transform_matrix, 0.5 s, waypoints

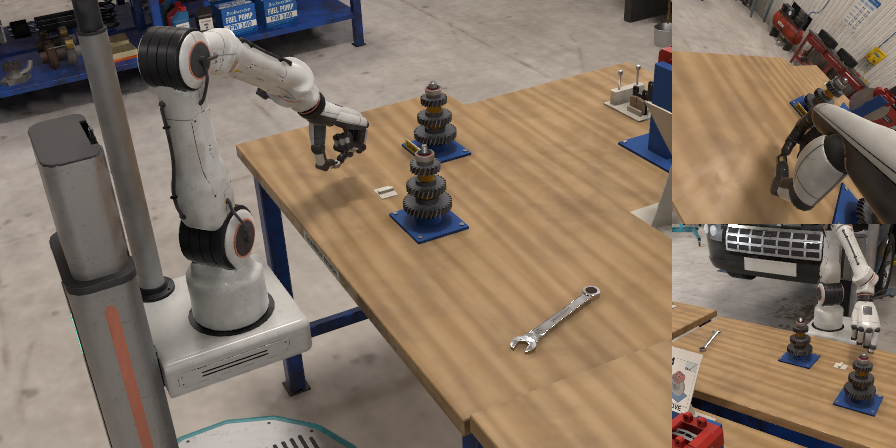R 433 295 56, 0 0 -100, 93 37 0, 4, tips 24 47 154, 26 82 157, 9 63 92, -14 60 81, -31 59 74. Base. Camera -258 -1470 998, 31 81 -50, 91 -40 -10
matrix: -0.365 0.931 -0.003 0.433 0.931 0.365 0.001 0.295 0.002 -0.002 -1.000 0.056; gripper: 0.004; thumb: 0.024 0.047 0.154; index: 0.026 0.082 0.157; middle: 0.009 0.063 0.092; ring: -0.014 0.060 0.081; little: -0.031 0.059 0.074
base: 0.000 0.000 0.000

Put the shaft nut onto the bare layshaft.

matrix: -0.804 0.594 0.000 0.469 0.594 0.804 0.005 0.197 0.003 0.004 -1.000 0.123; gripper: 0.000; thumb: 0.025 0.051 0.153; index: 0.026 0.079 0.155; ring: -0.015 0.060 0.081; little: -0.030 0.059 0.074
